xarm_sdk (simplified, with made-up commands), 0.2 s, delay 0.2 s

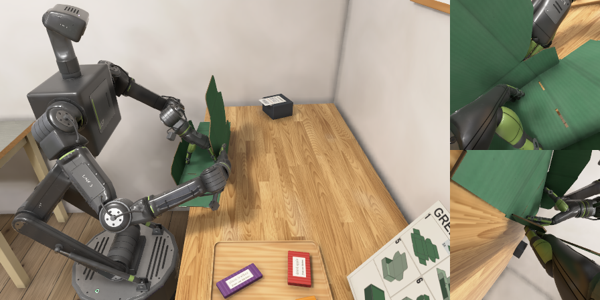R 593 -106 875, 80 54 -28, -59 79 -15, 26, tips 56 103 75, 26 139 102, 5 150 106, -17 147 95, -40 122 85. L 433 3 817, 0 0 -100, -100 3 0, 96, tips 15 12 123, 21 -106 124, 4 -107 125, -13 -107 122, -28 -104 102. Base. Camera 582 -1027 1543, -5 84 -55, 100 3 -5
right.set_servo_cartesian([592.8, -105.7, 875.4, -151.3, 71.7, -115.9])
right.set_gripper_position(234)
right.move_thumb(56.0, 103.2, 74.7)
right.move_index(26.5, 139.2, 102.2)
right.move_middle(4.6, 150.1, 106.3)
right.move_ring(-17.4, 147.2, 94.7)
right.move_little(-39.7, 122.5, 85.0)
left.set_servo_cartesian([433.2, 3.4, 817.0, 179.8, 0.1, -91.8])
left.set_gripper_position(850)
left.move_thumb(15.4, 12.0, 122.8)
left.move_index(21.1, -105.7, 124.2)
left.move_middle(3.9, -106.6, 125.1)
left.move_ring(-12.5, -106.9, 121.5)
left.move_little(-28.1, -104.4, 102.2)
base.move(0.0, 0.0, 0.0)

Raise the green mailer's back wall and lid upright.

right.set_servo_cartesian([578.1, -98.2, 880.9, -143.6, 67.3, -106.7])
right.set_gripper_position(242)
right.move_thumb(55.8, 104.3, 73.9)
right.move_index(26.9, 144.8, 93.6)
right.move_middle(4.6, 153.1, 102.2)
right.move_ring(-17.6, 146.0, 95.5)
right.move_little(-39.7, 122.4, 85.6)
left.set_servo_cartesian([433.0, 4.0, 812.3, 178.6, 0.1, -91.8])
left.move_thumb(15.3, 12.1, 122.7)
left.move_middle(4.0, -110.4, 125.0)
